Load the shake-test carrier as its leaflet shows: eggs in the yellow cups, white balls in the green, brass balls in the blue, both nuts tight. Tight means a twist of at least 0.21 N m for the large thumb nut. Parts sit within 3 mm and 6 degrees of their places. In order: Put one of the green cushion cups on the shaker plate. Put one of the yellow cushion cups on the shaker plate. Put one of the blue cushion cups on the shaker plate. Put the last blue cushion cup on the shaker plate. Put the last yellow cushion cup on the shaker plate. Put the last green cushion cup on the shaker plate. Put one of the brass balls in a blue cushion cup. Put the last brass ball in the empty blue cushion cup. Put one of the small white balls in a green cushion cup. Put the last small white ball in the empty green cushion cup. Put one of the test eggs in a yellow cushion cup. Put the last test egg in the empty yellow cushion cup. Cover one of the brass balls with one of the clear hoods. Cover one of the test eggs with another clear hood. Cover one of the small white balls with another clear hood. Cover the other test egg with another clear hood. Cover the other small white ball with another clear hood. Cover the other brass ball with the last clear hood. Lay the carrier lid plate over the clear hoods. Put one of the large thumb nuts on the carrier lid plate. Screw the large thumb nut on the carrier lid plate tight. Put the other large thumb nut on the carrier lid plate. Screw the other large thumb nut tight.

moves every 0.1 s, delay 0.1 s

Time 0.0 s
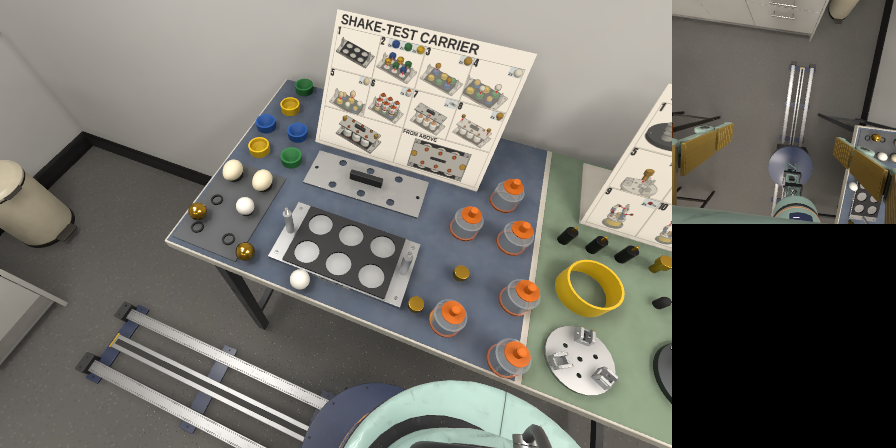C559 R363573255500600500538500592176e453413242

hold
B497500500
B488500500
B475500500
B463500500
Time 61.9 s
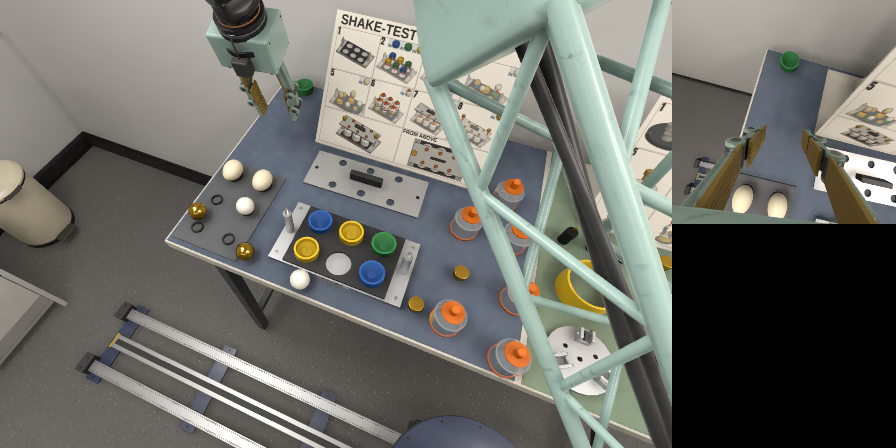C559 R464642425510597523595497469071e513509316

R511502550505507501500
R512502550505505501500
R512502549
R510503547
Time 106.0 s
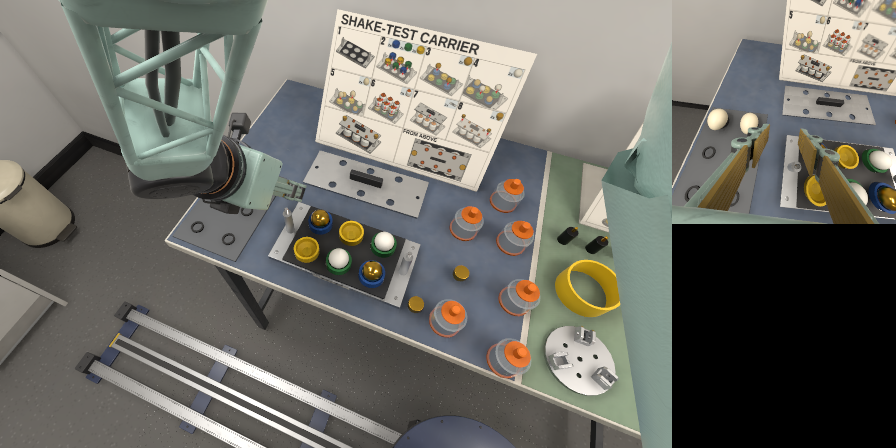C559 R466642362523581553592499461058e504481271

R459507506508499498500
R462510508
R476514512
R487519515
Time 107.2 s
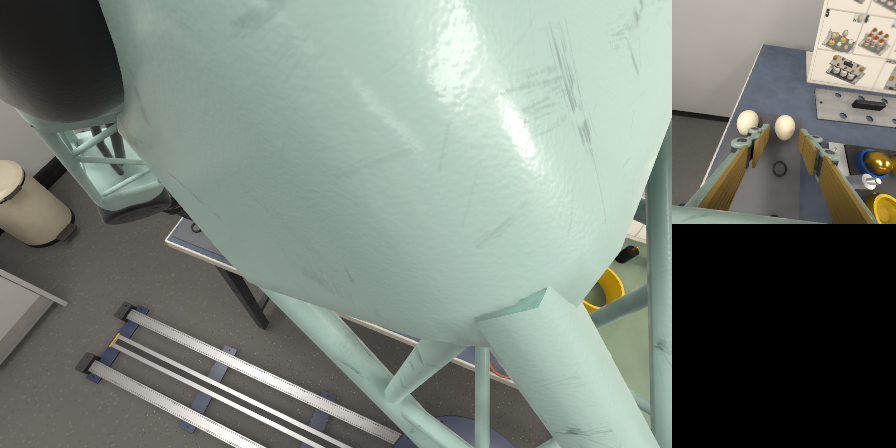C559 R452654372524577559592500462058e489496278

R501501500
R501503502
R501504503
R502504504
R502504503
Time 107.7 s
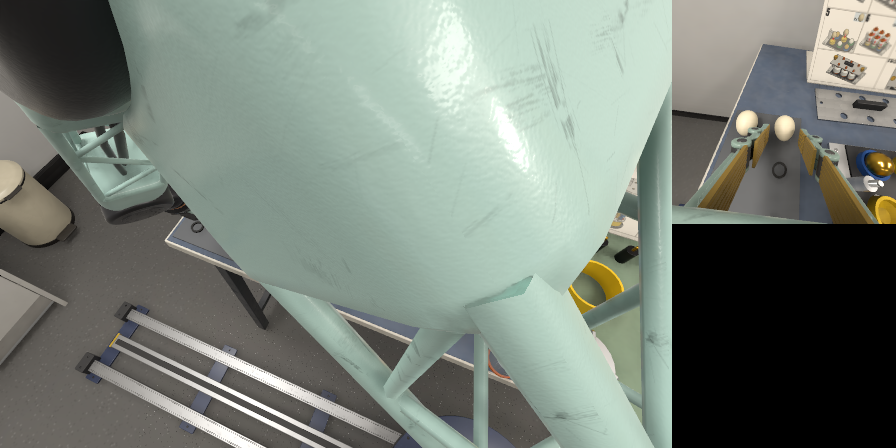C559 R452655373524577559592500462058e489497280

R502505504
R501505504
R502504504
R501504503
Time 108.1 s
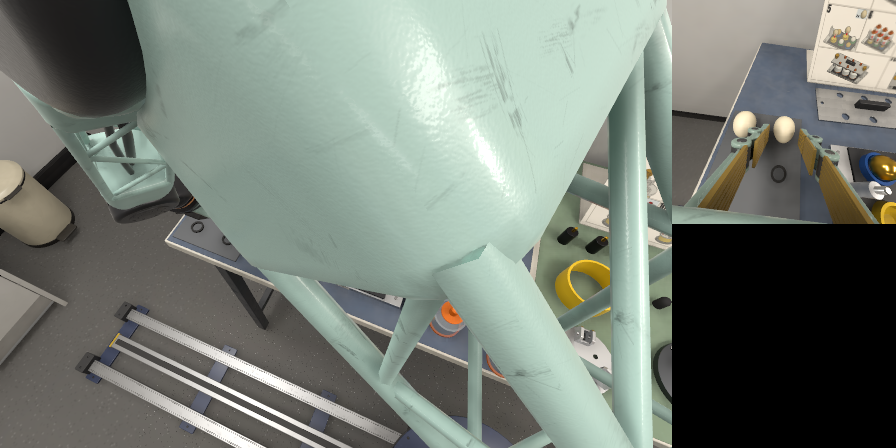C559 R453657375524577559592500462058e489498281

R502504504
R502504504
R502504504
R501504503
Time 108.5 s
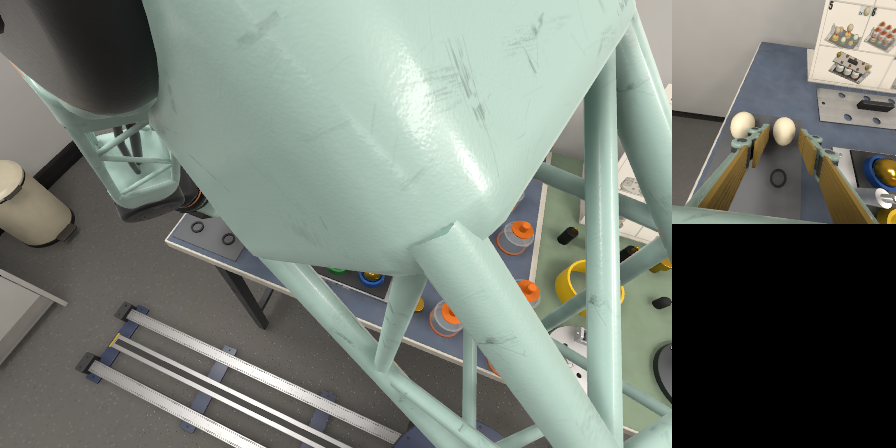C559 R454659376524577559592500462058e488499283

R501503503
hold
hold
R500500500500500500482
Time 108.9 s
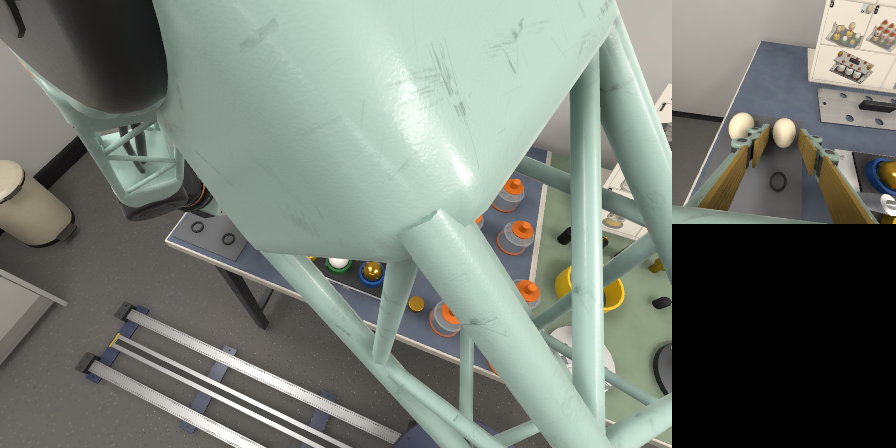C559 R454660377524577559592500462058e488500283

hold
hold
hold
hold
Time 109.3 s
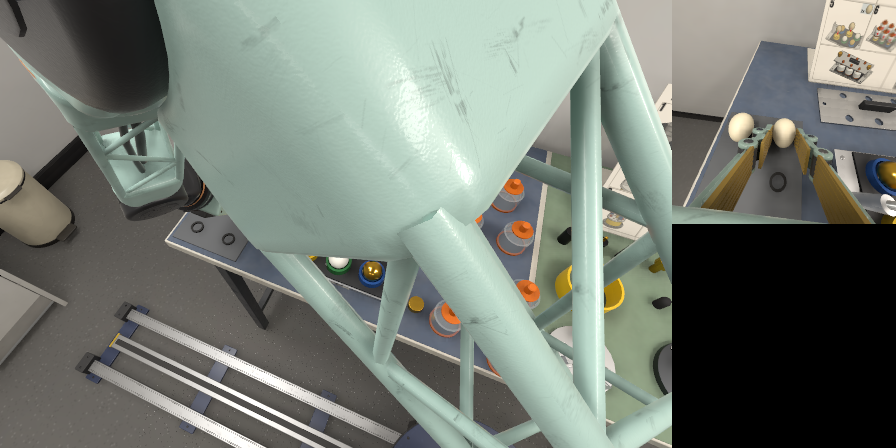C559 R454660377524577559592500462042e488500283

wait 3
R500498500
R500496500
R500492500
R500489500
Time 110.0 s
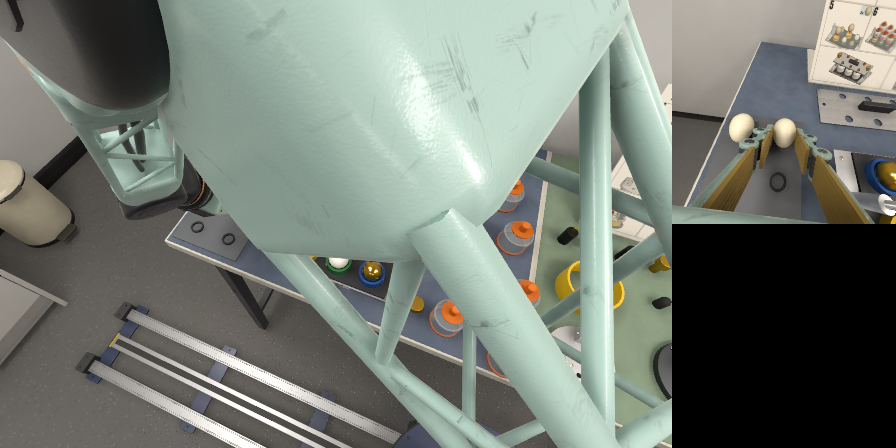C559 R454658377524577559592500462042e489499283

R500485499
R500482500
R501480500497500501500
R502479500493500502500
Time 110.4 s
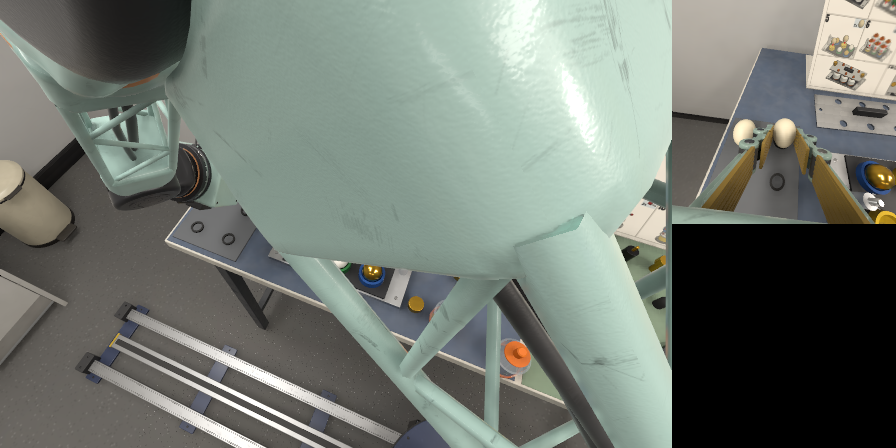C559 R454651377524578558593500462042e493494281

R505478500490500504500
R508480500489500504500
R514483501489501505500
R517487500487500505500
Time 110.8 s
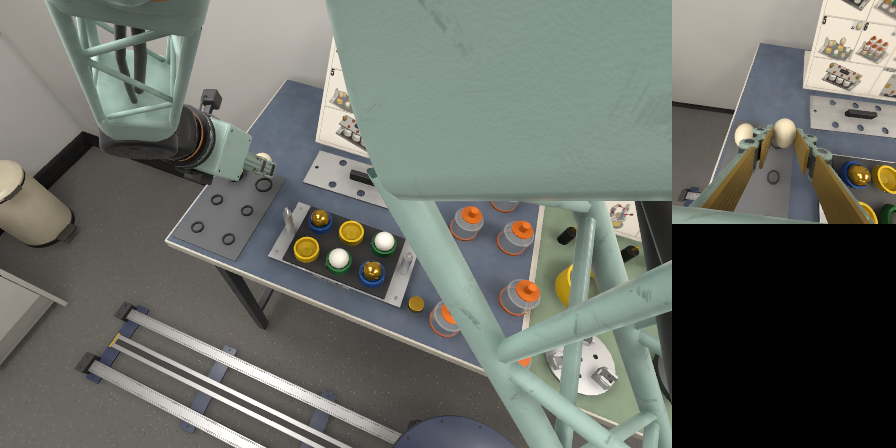C559 R457643377519586546592500462042e503487281

R522491501486500506500
R523495501485500506500
R523496500485501506500
R522497499484501506500
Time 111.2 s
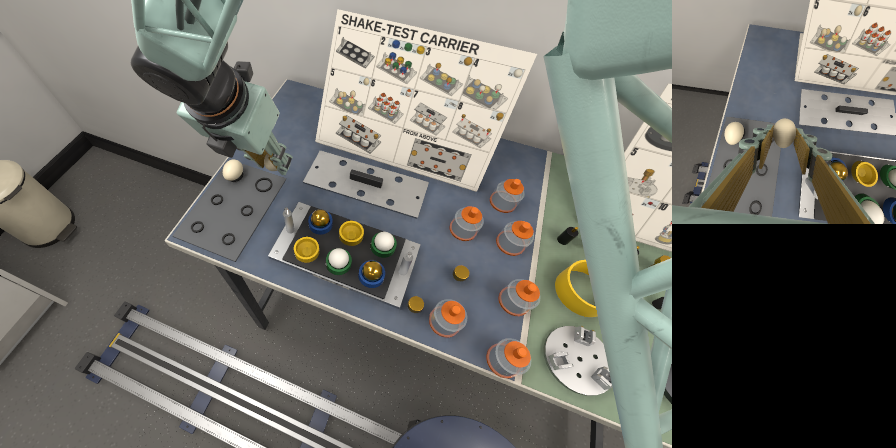C559 R467640376512595528592500462042e516482285

R522498498484500507500
R523499496483500507500
R523499494483500507500
R522500492482500507500
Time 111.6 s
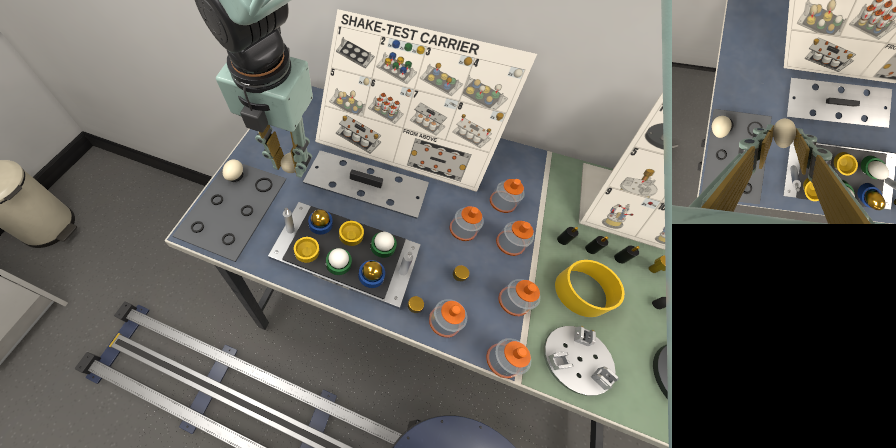C559 R477639374501600503592500462042e526481292

R522500490482501507500
R521500490482501507500
R520500489482500507500
R520501488482500507500
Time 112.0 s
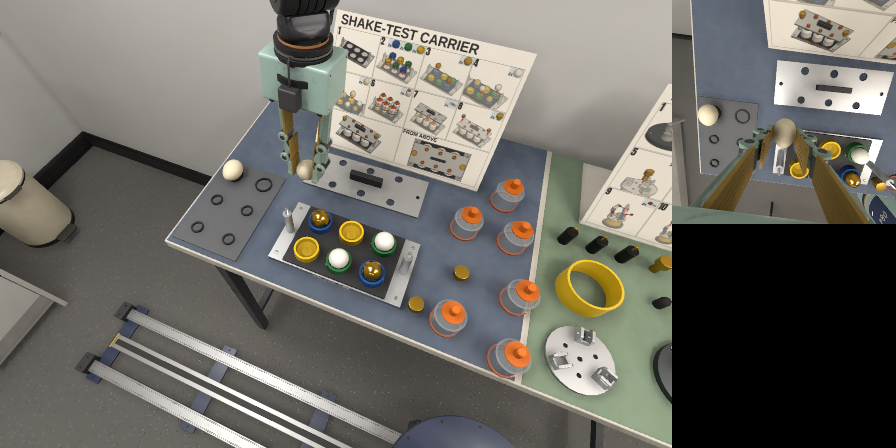C559 R485638370492598483592501461042e535484301

R521501487482500507500
R521500488482500507500
R521501488482500506500
R521501488483500506500
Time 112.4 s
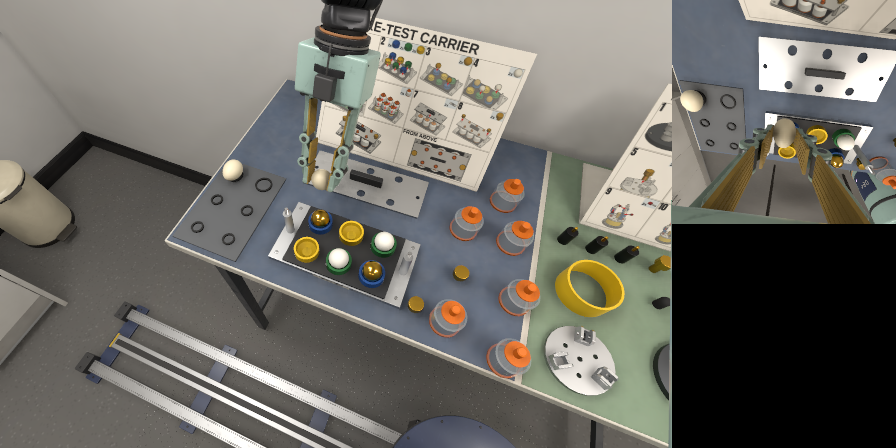C559 R493638365483590460592501461042e542490311

R520501487484500506500
R519502485485500506500
R518502483485500505500
R516503482486500504500
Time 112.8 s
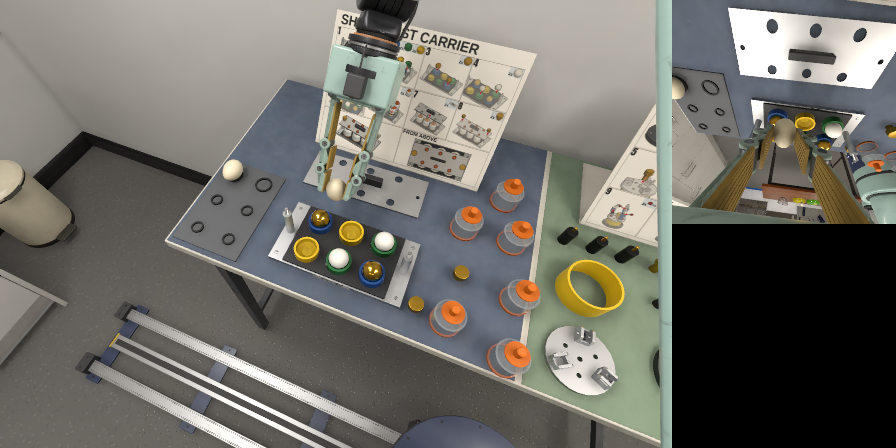C559 R501639359475579443592501461042e549496320

R514504481487500504500
R511506479488500504500
R509509482490500503500
R507511485492500502500
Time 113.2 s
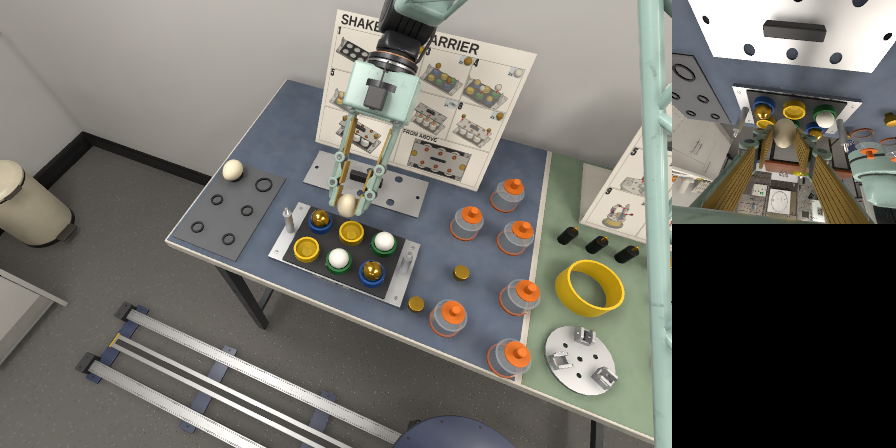C559 R506641351470567432592500460042e552501326

R505514490
R504514494498499501500
R502512497
R501512500
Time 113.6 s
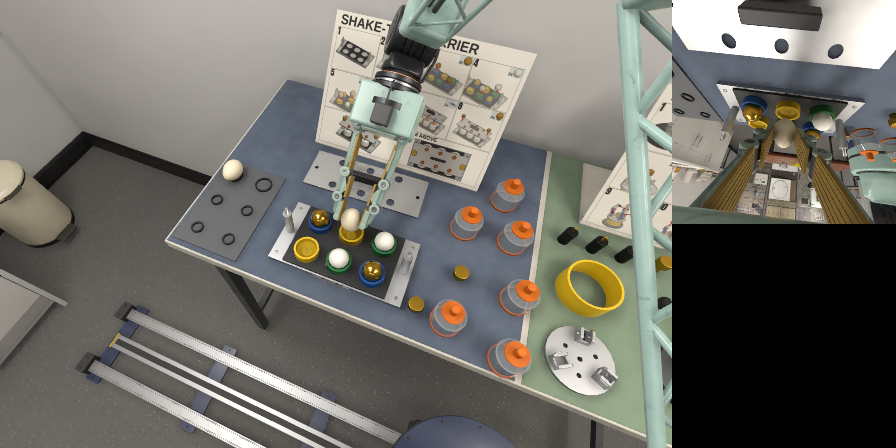C559 R508647348469564429592500460042e553505330

R500508500
R500505500
hold
R500501500
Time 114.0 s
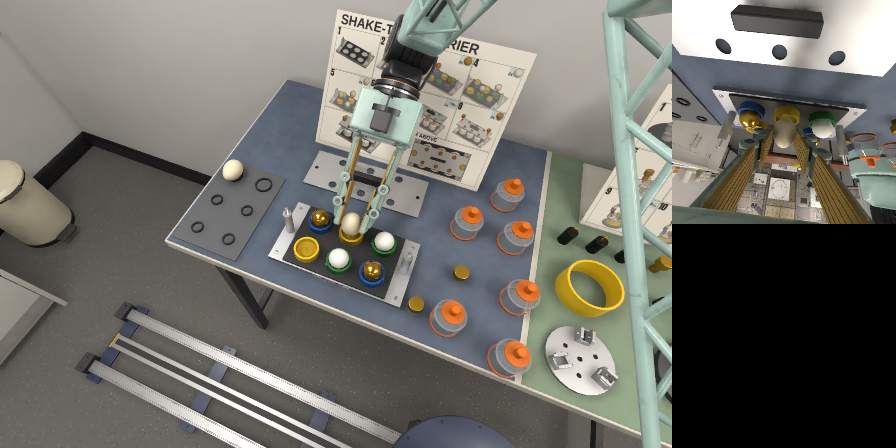C559 R508649348469564429592500461042e552507331

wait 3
R500501499
R500502499
R500503499
R501503499
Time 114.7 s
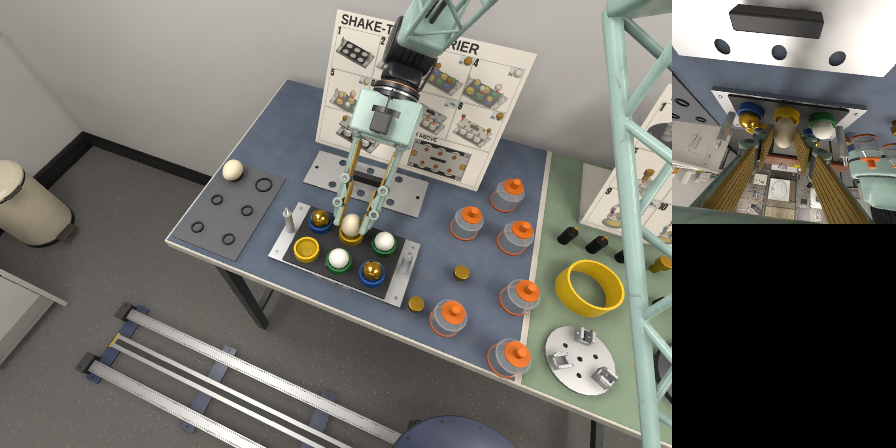C559 R508650347470564429592500461042e552507332

R501504499
R500504500
R500504500
R500503500
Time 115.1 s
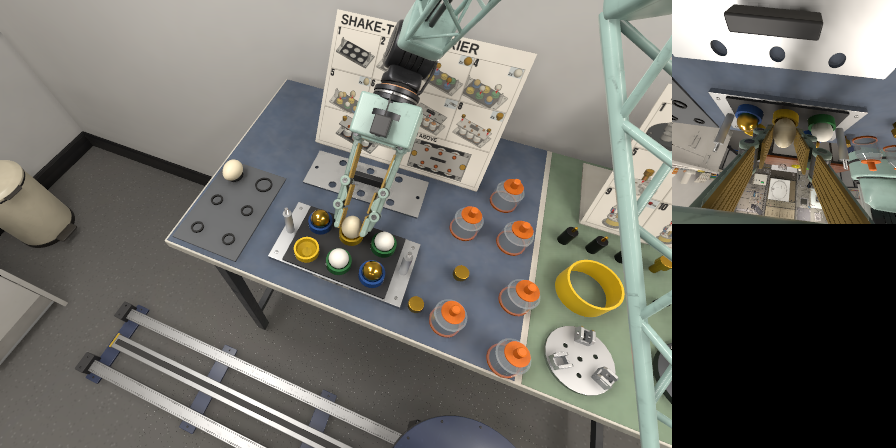C559 R508652347470564429592500461042e552508332

R500503500
hold
R500501500
R500501500
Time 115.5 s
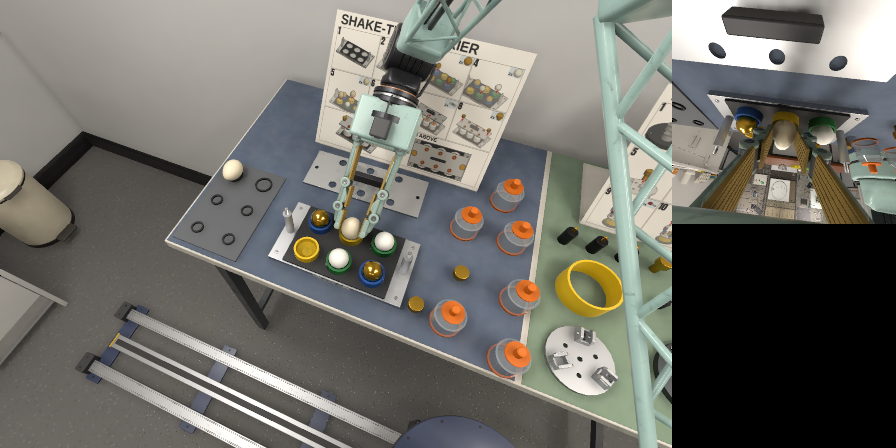C559 R508653347470564429592500461042e552509333

hold
R500500500
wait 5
R500500500500500500508
hold
hold
hold
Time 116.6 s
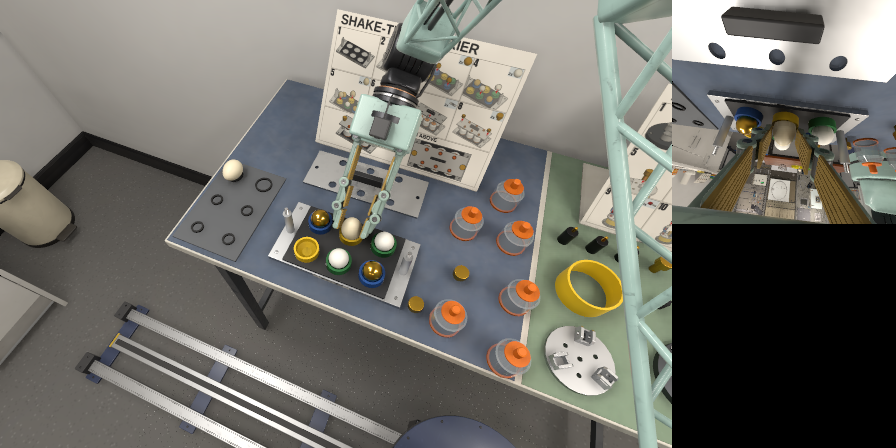C559 R508653347470564429592500461050e552509333

hold
hold
hold
hold
hold
R500500500500500500490
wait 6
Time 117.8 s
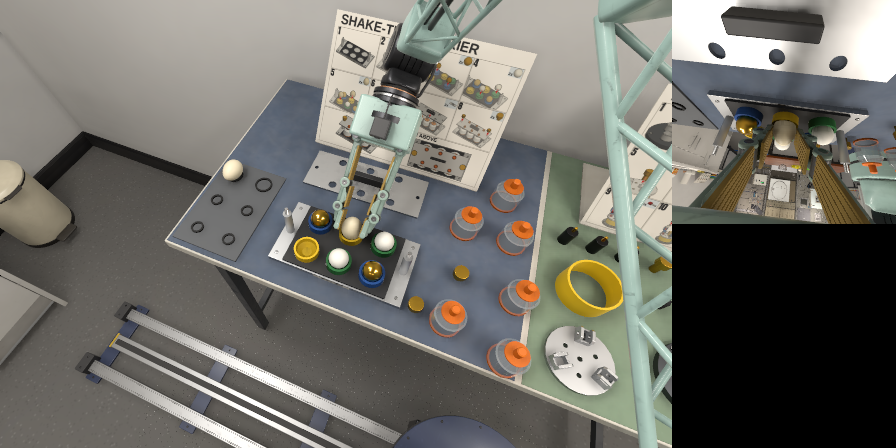C559 R508653347470564429592500461042e552509333

hold
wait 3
R499499500501500500500
R499499499503500499500
R499498499504500499500
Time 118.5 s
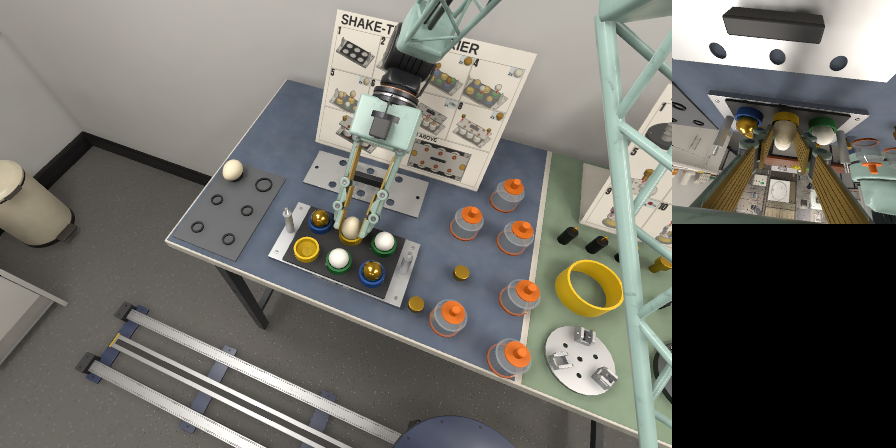C559 R508653347470565430592500461042e552507332

R500498499504500499500
R500499500505500499500
R500499498505500499500
R500499498504500498500
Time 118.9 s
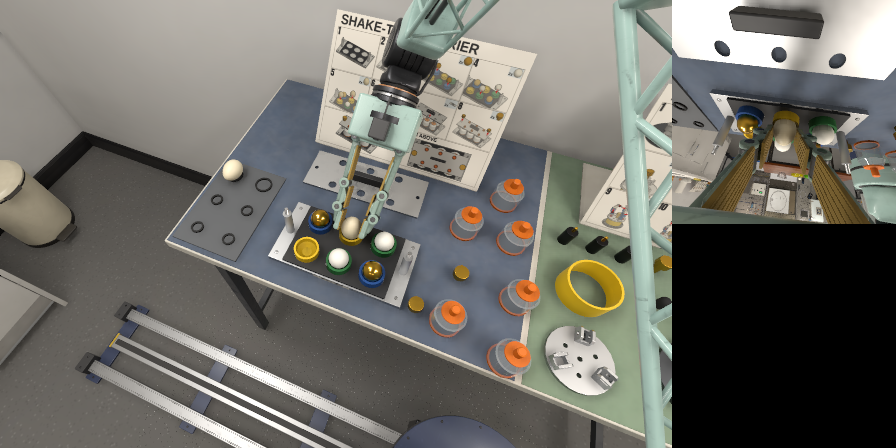C559 R507652346471570435592502460042e552503328

hold
R499500500
R499500500501500500500
hold
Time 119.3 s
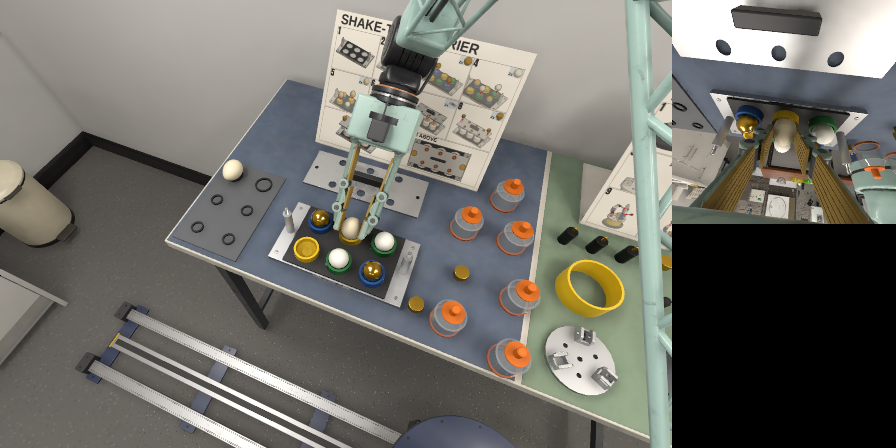C559 R507652346472572436592501460042e551501326

R500499500
hold
hold
hold
R500501500499500500500
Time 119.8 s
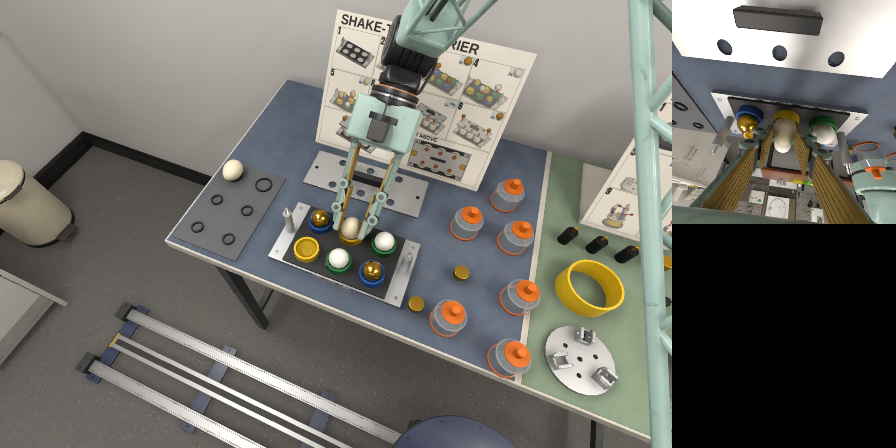C559 R507652346471572437592502460042e551501326

hold
R501501501
R501500501499500501500
R501501501
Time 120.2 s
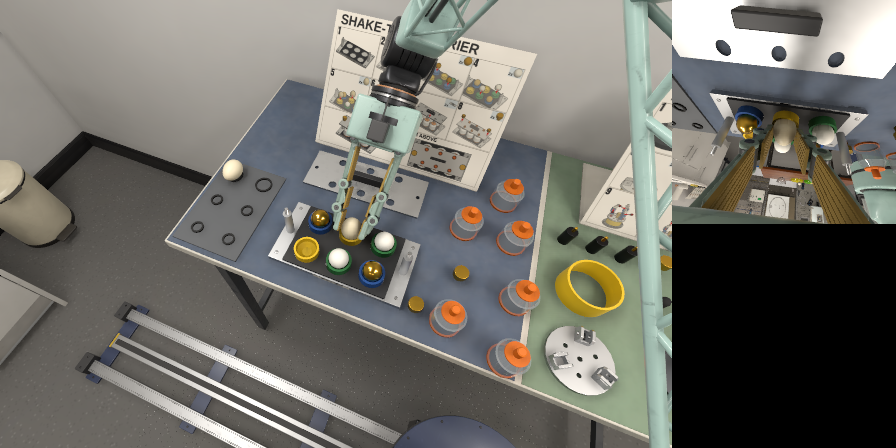C559 R508652346471571436592501460042e551502327

hold
R500500500
hold
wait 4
R500500500500500500509
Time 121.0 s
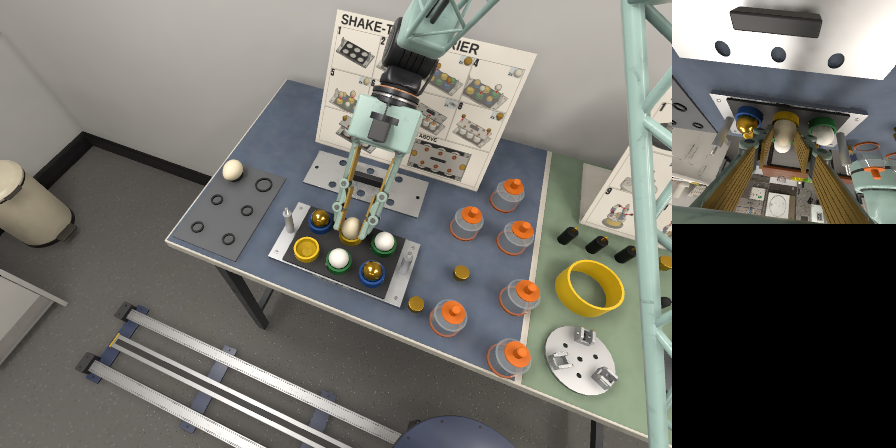C559 R508653346471571435592502460042e551502327

hold
hold
hold
hold
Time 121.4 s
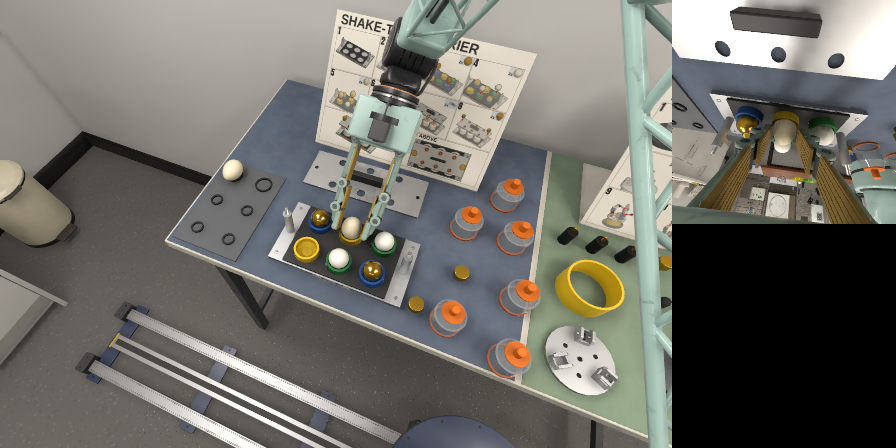C559 R508653346471571435592502460051e551503327

hold
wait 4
R500497501
R500494501
R501490502
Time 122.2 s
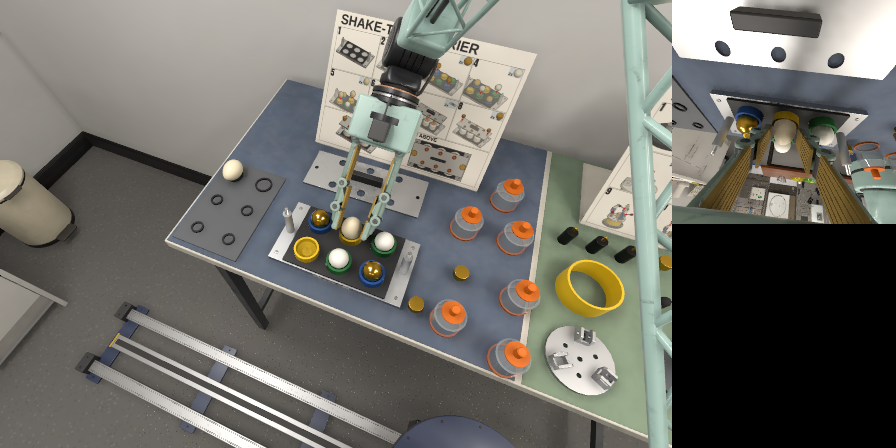C559 R508651347471571435592502460051e552502327

R502487503
R501483504
R500481506500500500500
R496480510502500499500
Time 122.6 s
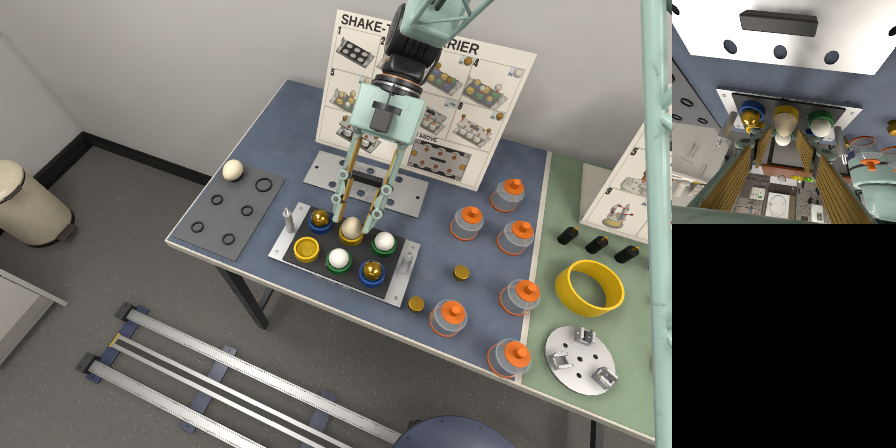C559 R508645349471571436592502460051e553499324

R492480514504500498508
R486485517506500497500
R483493519508500496500
R480497519510500496500
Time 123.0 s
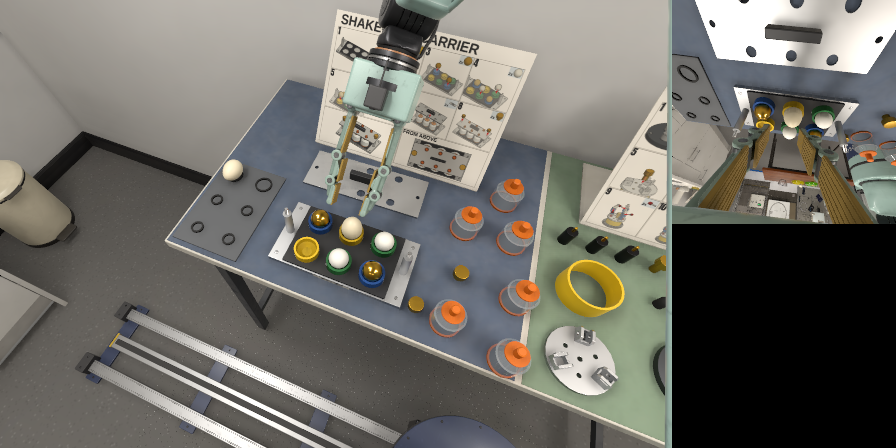C559 R503638356474577442592501460059e550495319

R479498518512500496500
R477501516513500495500
R475502514514500495500
R474503512515500494500
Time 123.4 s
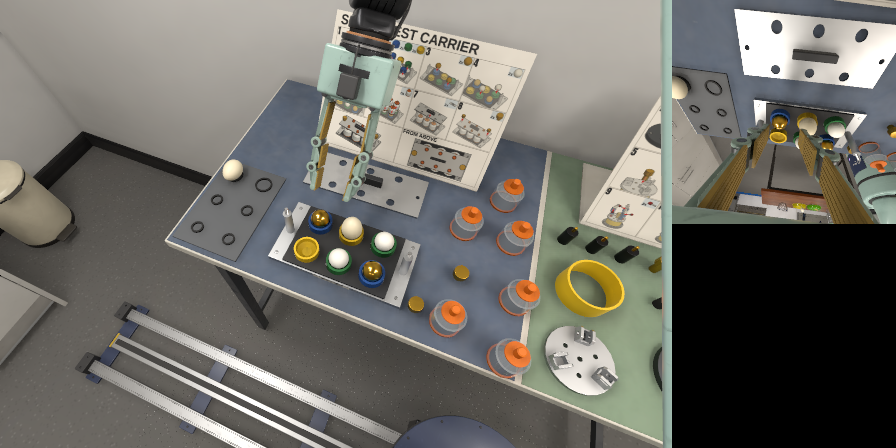C559 R493638363481588456592501461059e543491313

R474502510517500494500
R473502509517500494500
R473502508517500494500
R473502509518500494500
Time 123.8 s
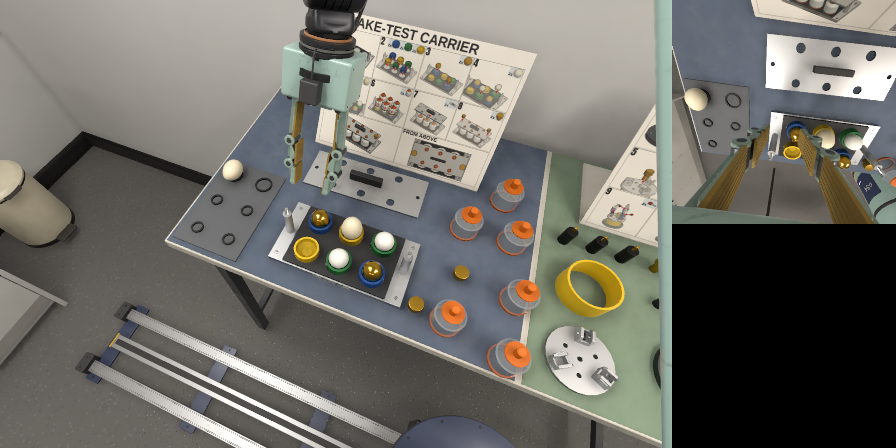C559 R484639367489596473592500462059e534487304

R473502509518501494500
R474502509518500493500
R473503508518500493500
R472502505518500494500
